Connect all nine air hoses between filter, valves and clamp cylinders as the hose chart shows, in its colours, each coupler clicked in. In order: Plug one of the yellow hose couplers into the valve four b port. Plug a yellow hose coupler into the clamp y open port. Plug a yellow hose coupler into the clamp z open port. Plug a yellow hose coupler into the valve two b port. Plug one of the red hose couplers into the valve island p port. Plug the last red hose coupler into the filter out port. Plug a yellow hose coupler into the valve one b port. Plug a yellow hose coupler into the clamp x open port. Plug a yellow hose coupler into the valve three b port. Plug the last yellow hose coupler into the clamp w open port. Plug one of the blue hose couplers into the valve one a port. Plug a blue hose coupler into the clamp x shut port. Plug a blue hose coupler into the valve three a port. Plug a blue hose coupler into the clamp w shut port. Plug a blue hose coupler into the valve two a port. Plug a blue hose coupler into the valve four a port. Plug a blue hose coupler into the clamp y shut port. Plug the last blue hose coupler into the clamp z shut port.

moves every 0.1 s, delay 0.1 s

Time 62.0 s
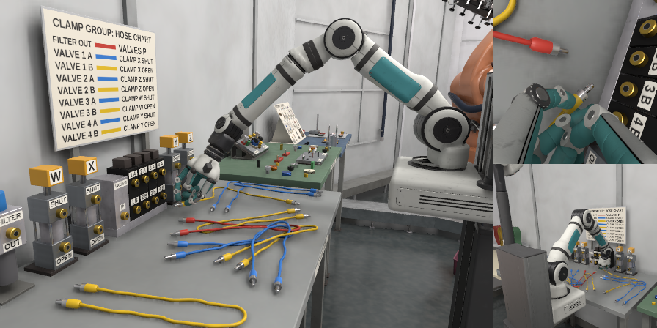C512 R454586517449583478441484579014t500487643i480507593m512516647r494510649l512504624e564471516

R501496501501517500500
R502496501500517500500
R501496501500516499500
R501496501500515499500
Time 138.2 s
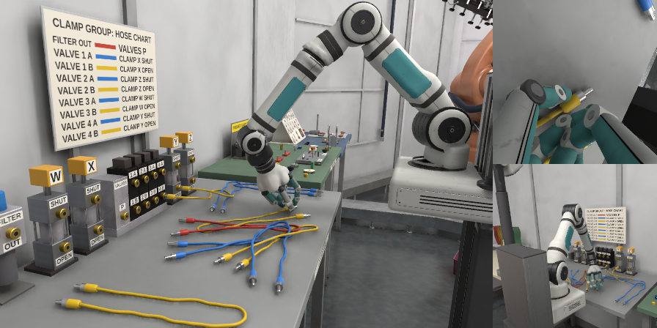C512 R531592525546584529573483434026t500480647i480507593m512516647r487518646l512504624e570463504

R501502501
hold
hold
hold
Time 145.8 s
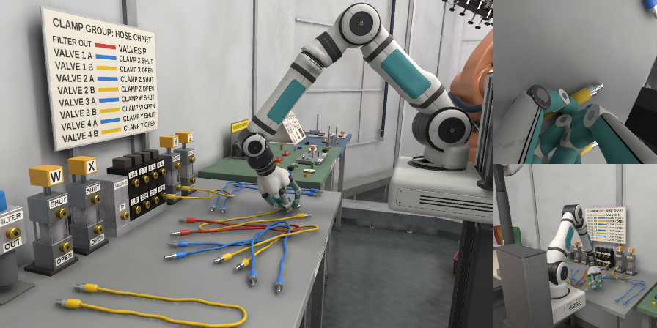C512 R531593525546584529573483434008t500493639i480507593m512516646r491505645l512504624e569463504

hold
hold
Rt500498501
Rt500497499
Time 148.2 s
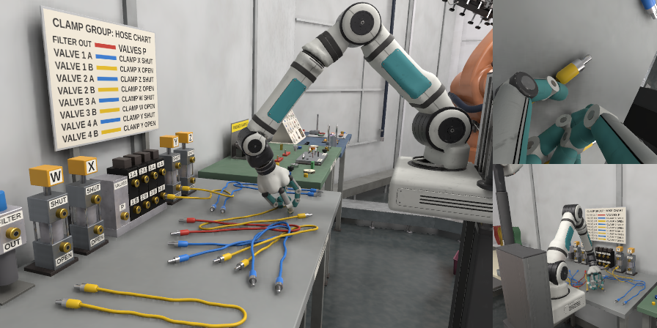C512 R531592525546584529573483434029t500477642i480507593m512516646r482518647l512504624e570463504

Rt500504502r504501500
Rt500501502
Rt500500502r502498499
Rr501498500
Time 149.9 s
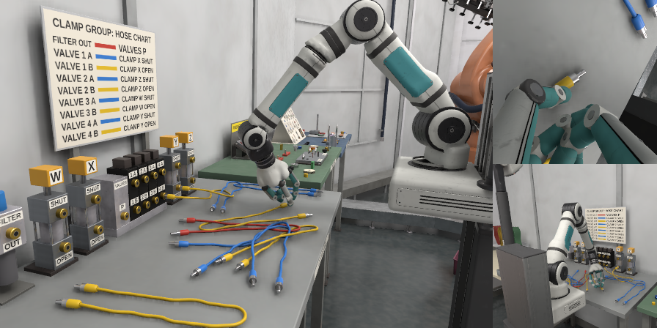C512 R530588531543584534579483441025t500480646i480507593m512516646r487518647l512504624e572461505

R499501510500495501500
R500502507500497500500
R501503503
R501503501
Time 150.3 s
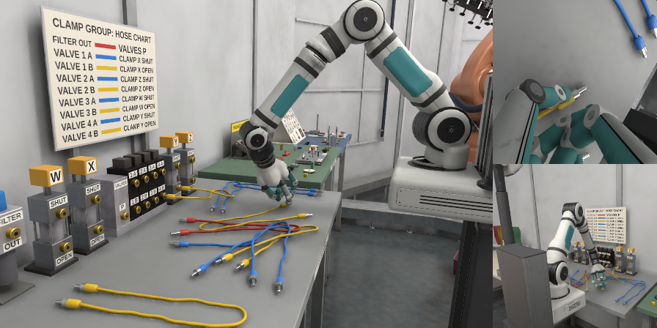C512 R529589534540584536583483447025t500480646i480507593m512516646r487518647l512504624e572461506

hold
hold
hold
R501500501
R501501501
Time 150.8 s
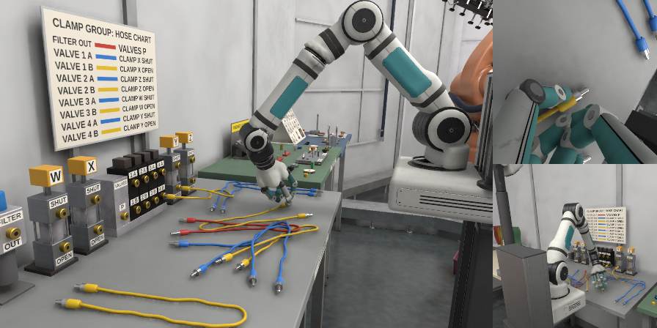C512 R529590534540584536583483447025t500480646i480507593m512516646r487518647l512504624e572461506

R501502500
R502503500
R502504500
R501504501
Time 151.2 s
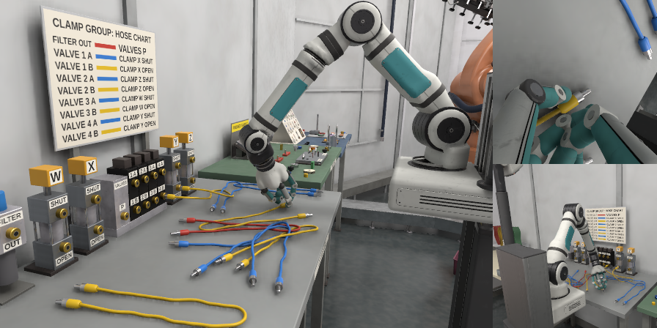C512 R529592534540584536583483447025t500480646i480507593m512516646r487518647l512504624e571462506

hold
R501501500
hold
hold
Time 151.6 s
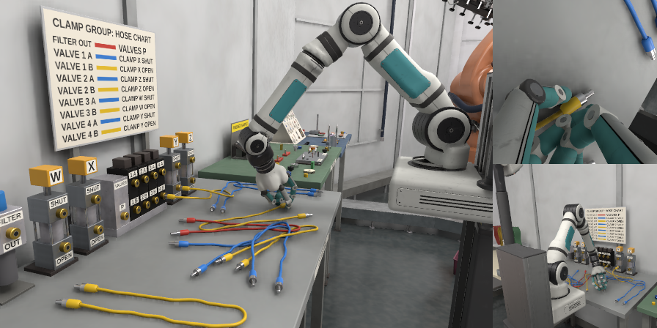C512 R529593534540584536583483447025t500480646i480507593m512516646r487518647l512504624e570463506

hold
Rt500506500r505493500
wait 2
Rt500502500
hold
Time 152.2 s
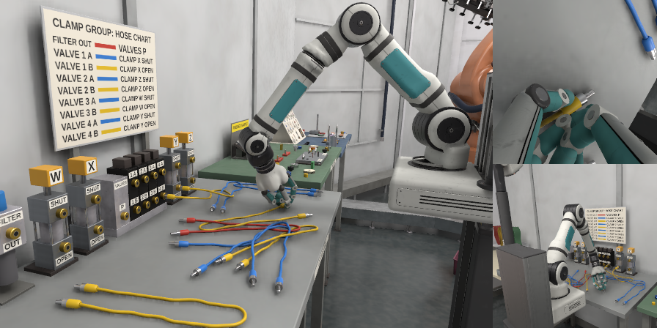C512 R529593534540584536583483447017t500485646i480507593m512516646r491512647l512504624e570463506

Rt500502500r502499499
Rt500505497r502498498
Rt500509493r503497497
Rt500508494
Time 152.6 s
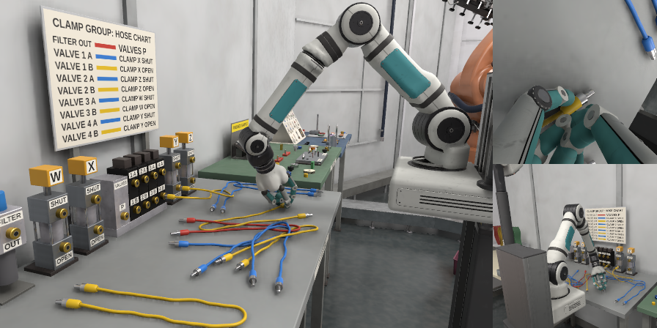C512 R529593534540584536583483447016t500487646i480507593m512516646r492512647l512504624e570463506

Rt500506495r502495497
Rt500502497r503492496
Rt500498499r503490496
hold
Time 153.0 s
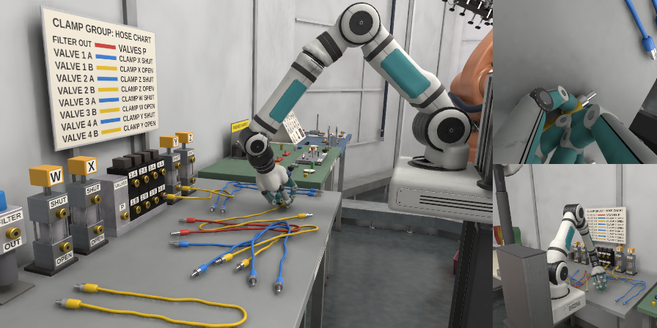C512 R529593534540584536583483447015t500490643i480507593m512516646r491514647l512504624e570463506

R501497501
R501496501
R501494501
R502493500
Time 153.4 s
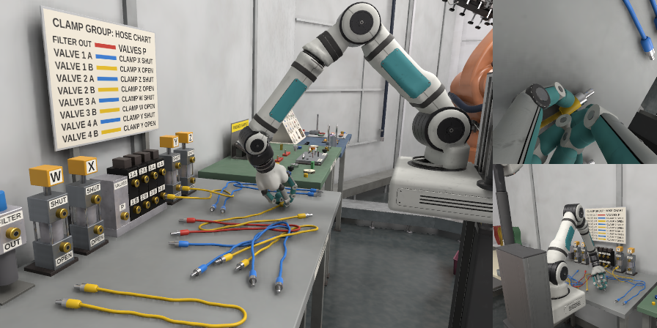C512 R529592534540584536583483447016t500485644i480507593m512516646r491510646l512504624e571462506

R502492500
R501491500
R501492501
R501494501
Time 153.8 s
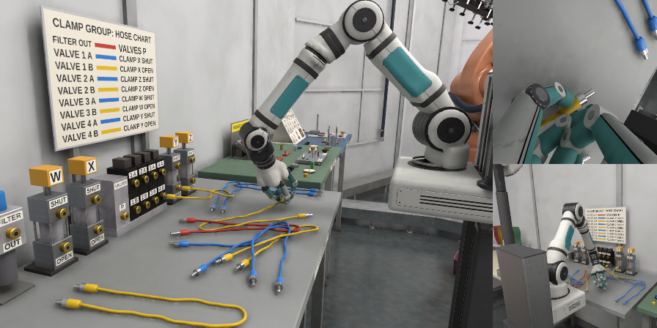C512 R529588534540584536583483447016t500485644i480507593m512516646r491510646l512504624e573461506

hold
hold
hold
R501498501500502500500
R500496503500505501500
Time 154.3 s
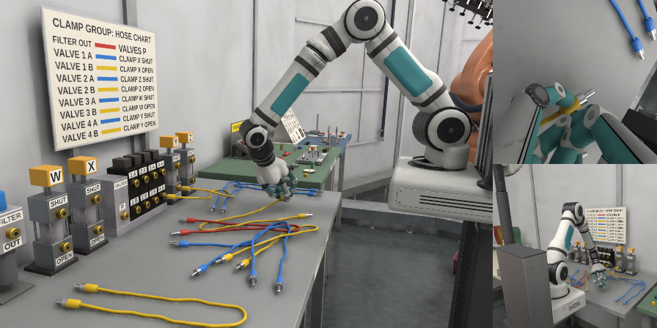C512 R529587534541584536583483446016t500485644i480507593m512516646r491510646l512504624e573460506

R499494505499508502500
R499492506499512503500
R498490508499515504500
R497489509499517505500
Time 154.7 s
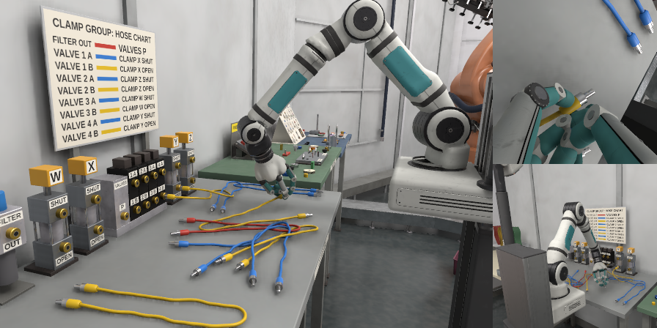C512 R528585536543586529574486435016t500485644i480507593m512516646r491510646l512504624e574460510

R497488509498518504500
R497487509498517504500
R496487509498517504500
R496487508498518504500
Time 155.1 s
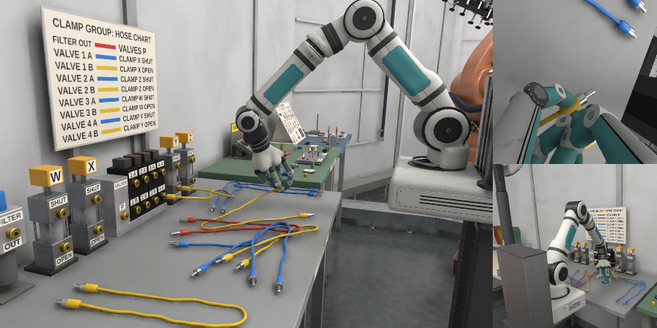C512 R526580540543589516555488418015t500485644i480507593m512516646r492510646l512504624e576459514

R496488508498517504500
R497489508499517503500
R498492506499517503500
R498495504500517503500
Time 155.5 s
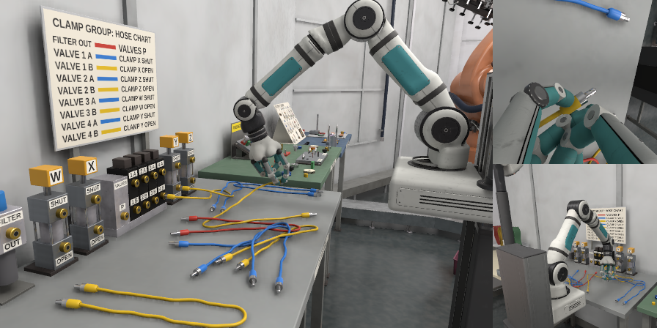C512 R524575543540591503532489406015t500485644i480507593m512516646r492510646l512504624e578458518

R499497504500518503500
R499498503500518503500
R498499503501518503500
R497499502501518502500
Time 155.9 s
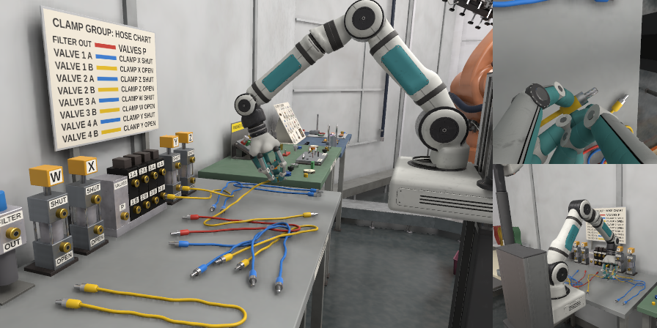C512 R523574544536593493506490401015t500485644i480507593m512516646r493510646l512504624e579458520

R497498502500518502500
R498498503500518502500
R498497504500518501500
R498497504500518501500
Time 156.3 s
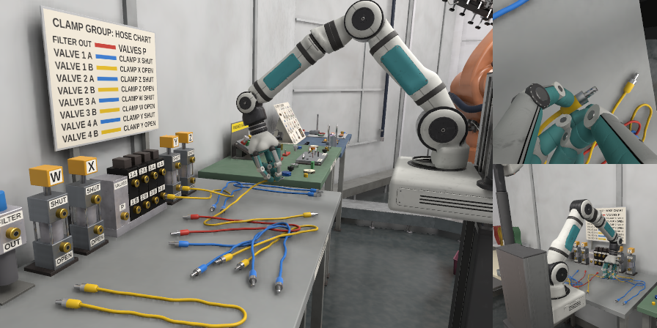C512 R521574544530594484479490403015t500485644i480507593m512516646r493510646l512504624e580458523

R497498504500518501500
R497497503499518501500
R497497504499518501500
R497497505500518501500
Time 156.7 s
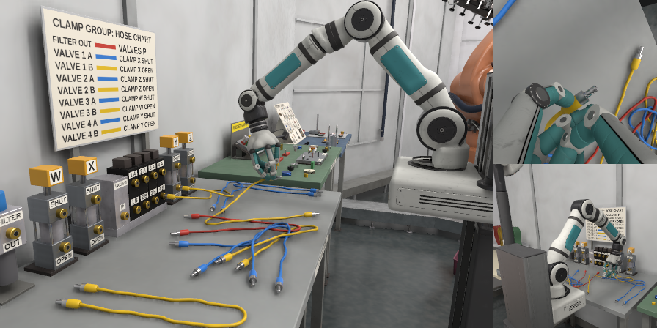C512 R519573546523594476453489412015t500485644i480507593m512516646r494510646l512504624e581458525

R496496505499518500500
R496496505499518500500
R496497506499518500500t500505497r498506502
R496496506499517500500t500505498r498507503
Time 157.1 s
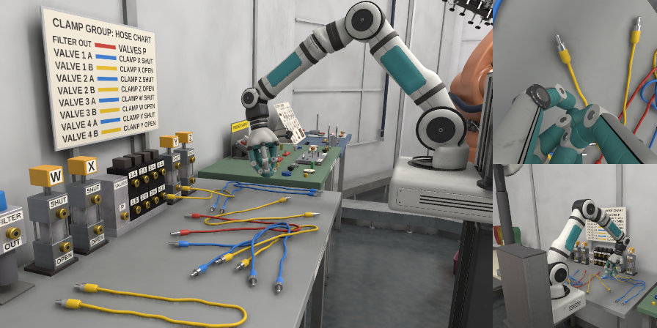C512 R516572547516594470431489429010t500488642i480507593m512516646r494505643l512504624e582458527

R496495506498517500500r498506503
R496495506498518500500
R496495506498518499500
R496495507498518499500
